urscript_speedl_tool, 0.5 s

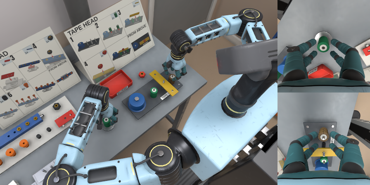R 163 863 604, 0 100 0, 64 -1 -77, 30, tips 19 -23 131, 19 23 131, -19 23 131, -19 -23 131. L -147 892 382, 0 100 0, -100 0 3, 36, tips 19 25 132, 19 -26 131, -19 -26 131, -19 26 131. Base. Camera 1816, 0 87 50, 100 0 0

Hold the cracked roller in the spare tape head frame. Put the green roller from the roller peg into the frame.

speedl(in_tool([-0.001, -0.001, 0.040, 0.00, 0.00, 0.00]), a=5) # right
rq_move(186) # right
set_thumb([0.000, 0.000, 0.000]) # right
set_index([0.000, 0.000, 0.000]) # right
set_middle([0.000, 0.000, 0.000]) # right
set_ring([0.000, 0.000, 0.000]) # right
speedl(in_tool([-0.001, -0.001, 0.010, 0.00, 0.00, 0.00]), a=5) # left
rq_move(187) # left
set_thumb([0.000, -0.002, 0.000]) # left
set_index([0.000, 0.004, -0.001]) # left
set_middle([0.000, 0.002, 0.000]) # left
set_ring([0.000, -0.002, 0.000]) # left
set_base([0.000, 0.000, 0.000])
